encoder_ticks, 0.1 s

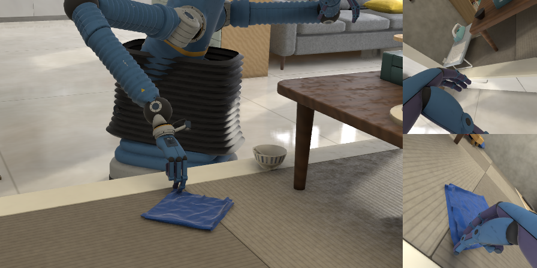R joints 83 118 -90 100 55 -21 64, 394 -978 24, 6 -6 -100, 70 -71 8, 10, tips 16 23 145, 15 61 142, 6 35 77, -9 31 70. L joints 120 21 -58 113 62 -116 76, 703 -28 426, 0 0 -100, -100 0 0, 116, tips 15 27 139, 23 -111 142, 6 -111 142, -10 -112 137. Torso joints 9. Camera 993 -2520 749, -31 90 -32, 94 33 2
2994,3388,1020,3190,2676,1808,2774,10,16,23,145,15,61,142,6,35,77,-9,31,70,3418,2290,1390,3339,2754,727,2910,116,15,27,139,23,-111,142,6,-111,142,-10,-112,137,9

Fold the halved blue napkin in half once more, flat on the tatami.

2997,3391,1016,3194,2670,1807,2778,11,15,22,144,15,61,142,6,35,79,-9,31,70,3418,2290,1390,3339,2754,727,2910,116,15,27,139,23,-111,142,6,-111,142,-10,-112,137,9
